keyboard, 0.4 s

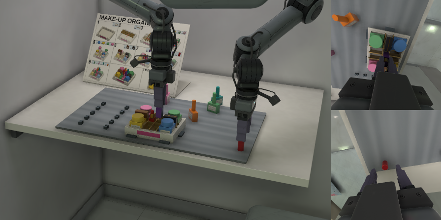R 264 698 1431, 0 100 0, 32 0 95, 56. L 0 653 1551, 0 100 -1, -32 -1 -95, 13. Base. Camera 767, 1 40 92, 100 -3 0

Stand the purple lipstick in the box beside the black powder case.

L> d1 f3 s1 x5
